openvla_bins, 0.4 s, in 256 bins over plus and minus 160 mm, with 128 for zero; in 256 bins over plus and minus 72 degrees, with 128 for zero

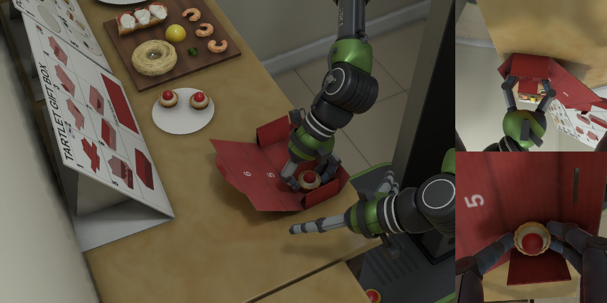R 161 55 1202, 6 61 79, 90 -37 22, 39, tips 0 -28 145, 12 27 146, -12 28 146. L 207 94 1089, -25 -7 97, -89 41 -20, 126, tips 0 103 127, 12 -102 129, -12 -101 129. Base. Camera 1014, -7 -62 -78

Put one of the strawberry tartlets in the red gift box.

128 131 132 128 128 128 83 128 122 129 128 133 129 128 134 129 128 128 128 128 128 128 255 128 128 128 128 128 128 128 128 128 128 128 128
